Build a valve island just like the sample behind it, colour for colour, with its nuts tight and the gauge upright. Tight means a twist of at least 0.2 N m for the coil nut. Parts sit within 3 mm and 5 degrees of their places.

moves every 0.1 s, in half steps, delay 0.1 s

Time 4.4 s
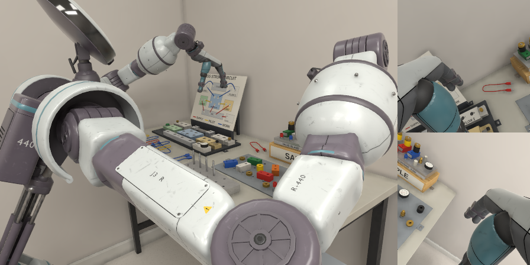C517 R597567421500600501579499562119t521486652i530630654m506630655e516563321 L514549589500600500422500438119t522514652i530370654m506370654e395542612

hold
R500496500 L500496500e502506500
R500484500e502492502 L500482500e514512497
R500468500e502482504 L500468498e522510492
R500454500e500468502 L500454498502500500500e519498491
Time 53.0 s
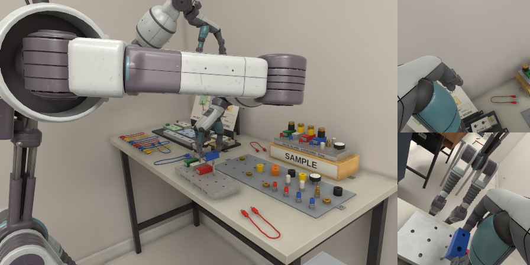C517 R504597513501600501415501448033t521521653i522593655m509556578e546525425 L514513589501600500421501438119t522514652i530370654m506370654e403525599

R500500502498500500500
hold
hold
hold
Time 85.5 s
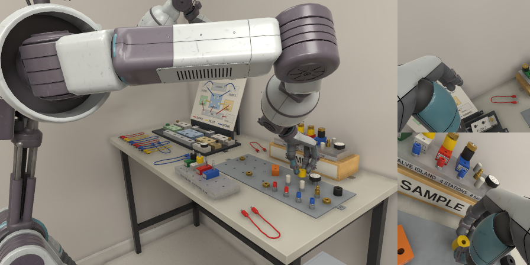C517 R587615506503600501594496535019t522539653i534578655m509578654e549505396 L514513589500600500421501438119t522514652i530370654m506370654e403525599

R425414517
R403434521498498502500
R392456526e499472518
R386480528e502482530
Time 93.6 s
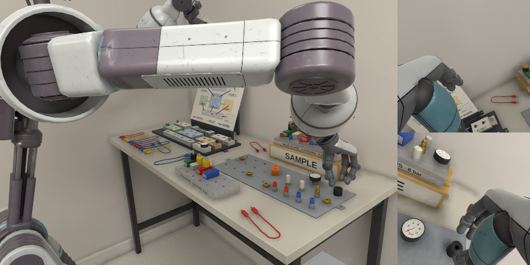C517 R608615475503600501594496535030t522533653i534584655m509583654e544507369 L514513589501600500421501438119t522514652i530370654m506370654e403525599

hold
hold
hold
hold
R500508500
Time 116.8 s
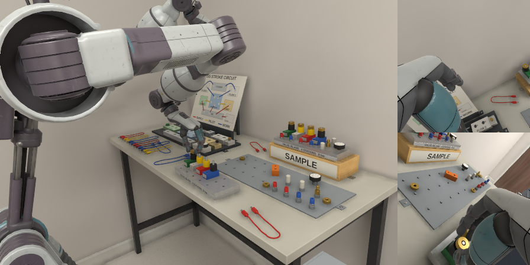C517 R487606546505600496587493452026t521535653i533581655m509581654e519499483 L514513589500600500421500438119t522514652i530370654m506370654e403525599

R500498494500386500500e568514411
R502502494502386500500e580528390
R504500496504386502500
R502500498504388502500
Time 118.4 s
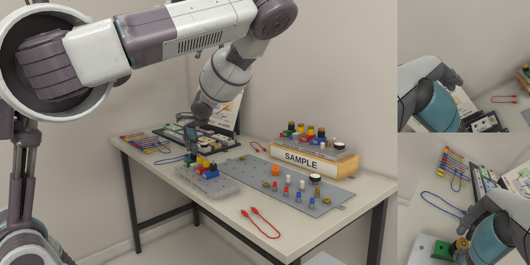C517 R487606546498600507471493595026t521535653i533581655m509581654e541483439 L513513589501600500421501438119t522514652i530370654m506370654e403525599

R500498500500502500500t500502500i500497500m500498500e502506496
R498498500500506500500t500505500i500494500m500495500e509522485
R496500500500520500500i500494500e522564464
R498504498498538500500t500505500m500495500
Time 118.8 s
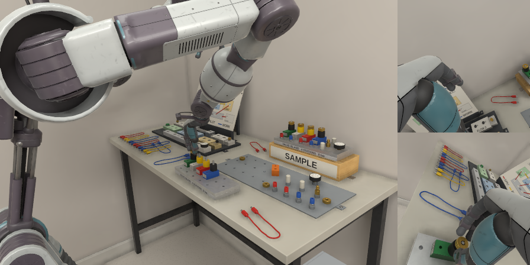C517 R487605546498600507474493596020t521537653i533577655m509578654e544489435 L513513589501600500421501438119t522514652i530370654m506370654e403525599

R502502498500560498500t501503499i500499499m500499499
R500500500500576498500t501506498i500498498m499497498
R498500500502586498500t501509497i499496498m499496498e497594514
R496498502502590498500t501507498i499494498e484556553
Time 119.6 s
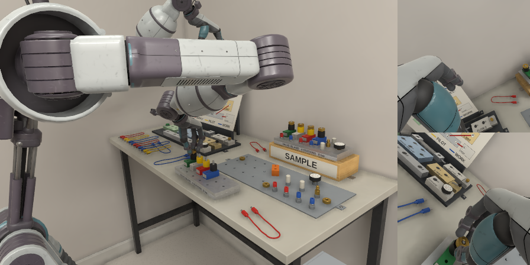C517 R486606546504600505578494562015t521540653i534575654m509576654e539521449 L514513589500600500421501438119t522514652i530370654m506370654e403525599

R498500502498612496500e440528615
R498500502498612496500e437462623
R500498502496612496500e433416623
R502498502496614496500e434406609
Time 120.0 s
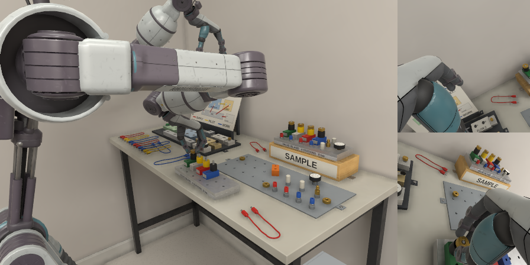C517 R486606546505600501600495495015t522540653i534575654m509576654e530522466 L514513589500600500421500438119t522514652i530370654m506370654e403525599

R502498502496616498500e440428584
R504496502496616498500e456466555
R504496502498616500500e474494530
R504498500498614500500
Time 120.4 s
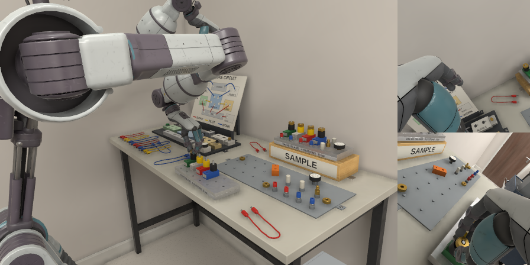C517 R487606546504600496563494423016t521540653i534575654m509576654e519508483 L513513589501600500421501438119t522514652i530370654m506370654e403525599

R504498500498614500500e513536483
R504498498498614502500
R504498498500614502500
R504498498500614502500
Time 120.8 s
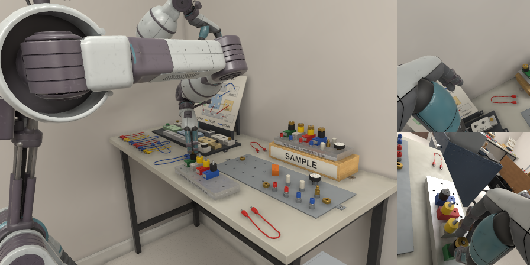C517 R487606546500600493485493401016t521539653i534575654m509576654e521514481 L514513589500600500421501438119t522514652i530370654m506370654e403525599

R504498496500614502500
R502498496502616502500e561514401
R502498496502616502500
R502498496502614502500
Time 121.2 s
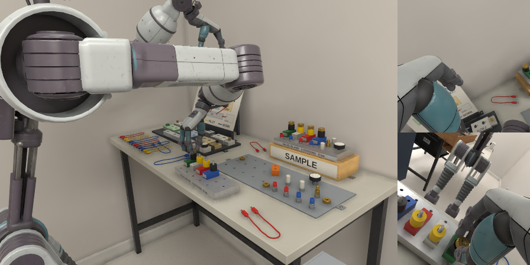C517 R487606546495600496411494455016t521539653i534575654m509576654e535519459 L514513589501600500421501438119t522514652i530370654m506370654e403525599

R502498496504614502500
R500498496504610502500e548476380
R500498496506602502500
R500498496506592502500
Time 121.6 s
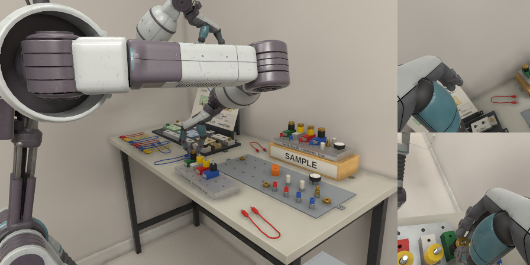C517 R487606546495600500406495534016t521539653i534575654m509576654e544514437 L514513589501600500421501438119t522514652i530370654m506370654e403525599

R498498498504578502500
R498498498504562502500
R498498498504534502500
hold
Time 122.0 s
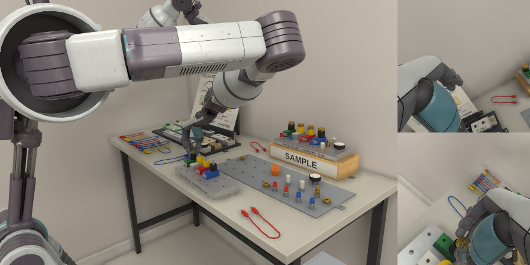C517 R487606545495600504433494574016t521539653i534575654m509576654e545501433 L514513589501600500421501438119t522514652i530370654m506370654e403525599

Rt501507499i499496499m500498499
Rt501508498m500497499
Rt501506499i499497499m500498499
R500498500t500501500i500499500m500499500
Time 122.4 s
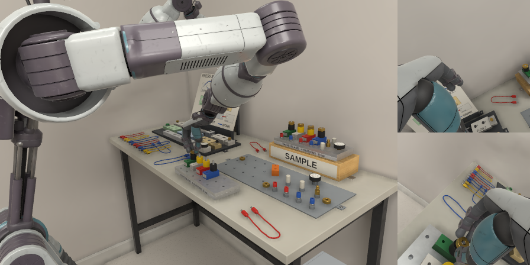C517 R487606545495600505437493577016t520539653i533575655m509576654e545499433 L514513589500600500421501438119t522514652i530370654m506370654e403525599

R500498500500494498500t500499500i500500499m500500499
R500500502500474498500i500501500m500501500
R502502502500450500500t500499500m500501500
R504502500500430502500i500502500m500502500
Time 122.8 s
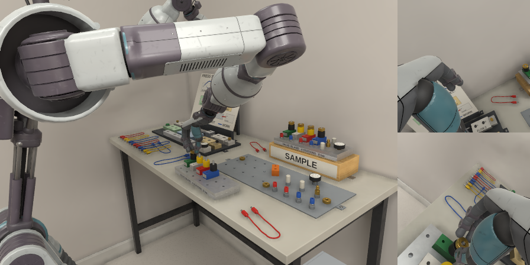C517 R487605546496600505427494568019t520537653i533576654m509577654e546508432 L513513589501600500421501438119t522514652i530370654m506370654e403525599

R502500502498416502500t500497500i500503500m500503500
R500500504498404500500t500498500m500503500
R498500504498394500500
R496500506498388498500i500501500
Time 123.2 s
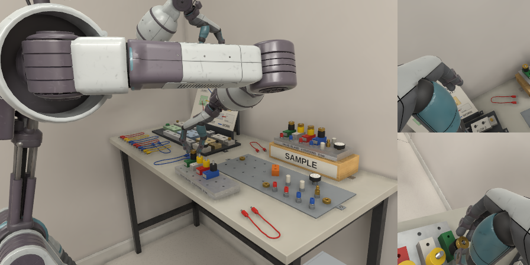C517 R488605545493600502403493521024t520535653i533579655m509580654e543519440 L514513589500600501421501438119t522514652i530370654m506370654e403525599

R496500504498384498500t501500500i500502500e441496631
R496500504496384498500
R496500504496386496500
R496502502498386496500i500501500
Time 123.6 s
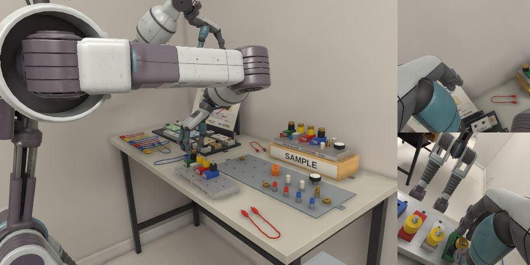C517 R487605546493600498419493442025t521535653i533580655m509581654e532520464 L514513589500600500421501438119t522514652i530370654m506370654e403525599

R496500502498386496500t500499500
R496500500498386494500e451460568
R496498500500384494500
R498498500500384496500
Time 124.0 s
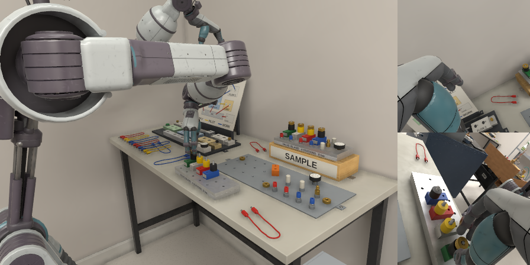C517 R487606546498600494498494400026t521535653i533581655m509581654e520513482 L514513589500600500421500438119t522514652i530370654m506370654e403525599

R498498498500386496500
R498498498500386496500
R498498498500386496500e500432498
R498500498500386498500
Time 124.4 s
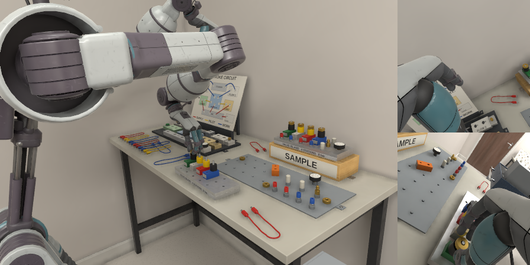C517 R487606546503600495565494424026t521535653i533581655m509581654e518505484 L514513589500600500421501438119t522514652i530370654m506370654e403525599

R498500498500386498500
R500500496502384500500e551484434
R500500494502384502500e581536394
R502500494502386502500e580524386
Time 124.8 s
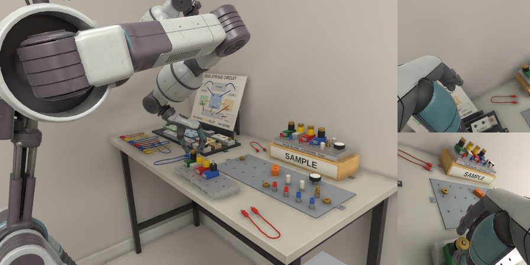C517 R486606546507600499600493498026t521535653i533581655m509581654e523495477 L513513589501600500421501438119t522514652i530370654m506370654e403525599

R504498496504386500500
R502498498504388502500
R498498498502392502500
R500498496502396502500
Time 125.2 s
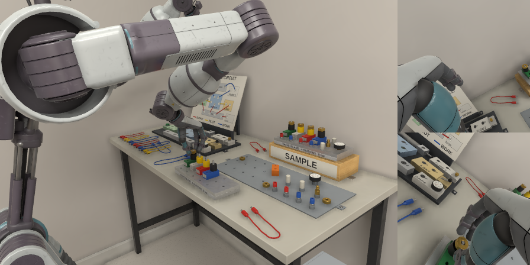C517 R487606546505600504562493578026t521535653i533581655m509581654e538491452 L514513589501600500421501438119t522514652i530370654m506370654e403525599

R502500494502402504500e531486408
R504500496500408506500e528504418
R506500498500416506500e516496449
R504498500502428504500e497468490
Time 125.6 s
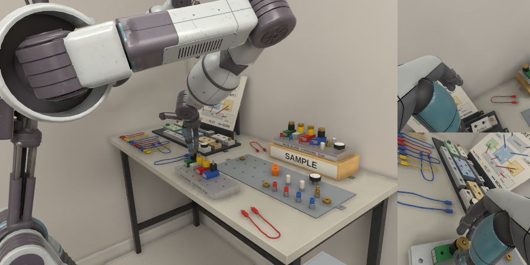C517 R487606545501600506497495600026t521535653i533581655m509581654e543488438 L514513589501600500421501438119t522514652i530370654m506370654e403525599

R502498502502456504500
hold
R498500500500496502500
R500500498
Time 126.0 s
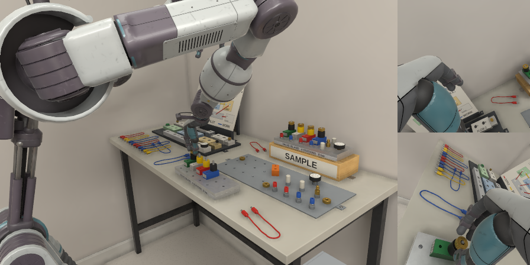C517 R487606546498600506471493596026t521535653i533581655m509581654e541482440 L513513589501600500421501438119t522514652i530370654m506370654e403525599

Rt501501500i500499500m500499500
R500500498500502500500t501505500i500495500m500496500e505512492
R498500500500504500500e511526483
R496502500500518500500t500504500i500495500m500496500e521562462
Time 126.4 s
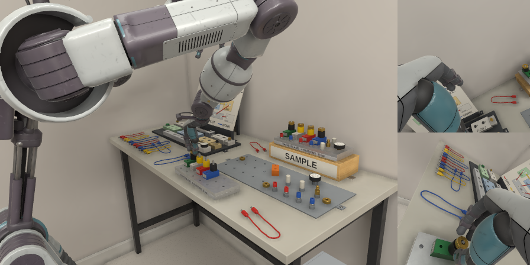C517 R487606545498600507472493596021t522537653i533578655m509579654e542485438 L514513589500600500421501438119t522514652i530370654m506370654e403525599

R498500500500536500500t500499500i500499500m500501500
R498502498500558500500t500504499i500499500m500499500
R498502498500576500500t501507498i500498499m500497499e513612479
R500500502502586498500t501509497i499496498m500496498
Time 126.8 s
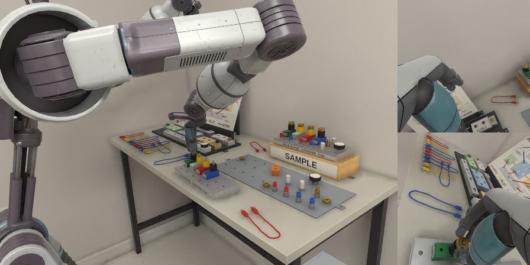C517 R486606545499600506495494600019t521538653i534576655m509578654e546499431 L514513589501600500421501438119t522514652i530370654m506370654e403525599

R498500504502588498500t501507498m500494497e487562549
R498498504502592498500i499495499m499494498e475540578
R498498504500600496500
R500500504498608496500t500508498
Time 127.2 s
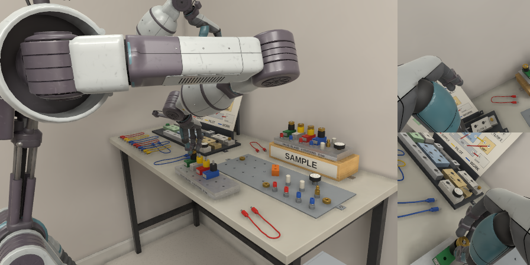C517 R486606546502600506556494583016t522540652i533575654m509577654e544514439 L514513589501600500421501438119t522514652i530370654m506370654e403525599

R500500502498612496500
R498500502498612496500e440532613
R498500502498612496500e437468623
R500498502496612496500e433420623
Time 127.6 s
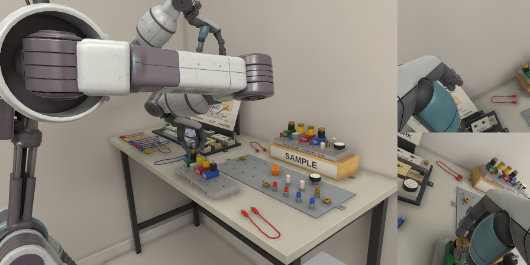C517 R486606546504600502598495518016t522540653i534575655m508576654e534526459 L514513589500600500421500438119t522514652i530370654m506370654e403525599

R502500502496614496500e432406611
R502498502496616496500e438424589
R504498500496616498500e456464557
R504498500498614500500e474492530
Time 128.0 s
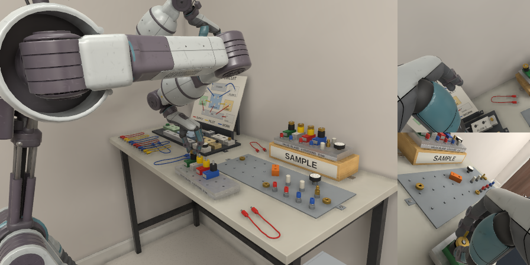C517 R486606546505600497579494439016t522540653i534575655m508576654e521509481 L513513589500600500421500438119t522514652i530370654m506370654e403525599

R504496500498614500500t498508498m501498499
R504498498498614502500e511538485
R504500498498614502500
R504498498500614502500
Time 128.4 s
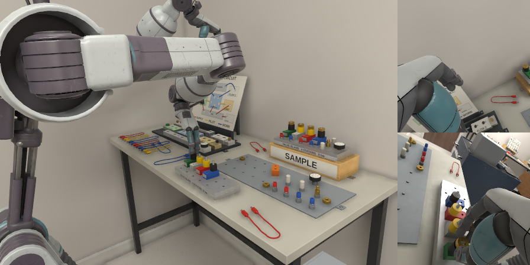C517 R487606546501600493507493400016t521539653i534575654m509576654e519512483 L514513589500600500421501438119t522514652i530370654m506370654e403525599

R502500496500614502500
R502498496502614502500
R502498496502612502500e561514403
R502498496502612502500t502509498
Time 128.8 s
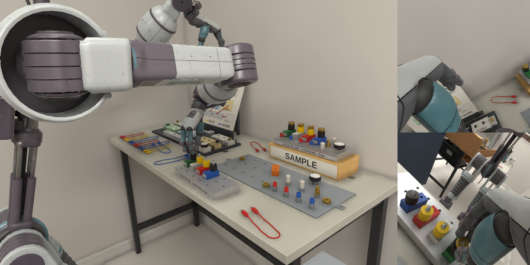C517 R487606546497600494430494428016t520539653i534575654m509576654e528519470 L514513589501600500421501438119t522514652i530370654m506370654e403525599

R502498496504614502500
R502500496504616502500
R500498496504610504500e547480378
R500498496506602502500
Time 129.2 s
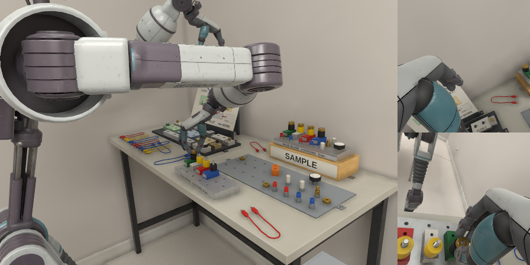C517 R487606546495600498400495504016t521540653i534575654m509577654e540519447 L514513589501600500421501438119t522514652i530370654m506370654e403525599

R498498496506592502500
R498498496506578502500
R498498498504562500500
R498498498504536500500
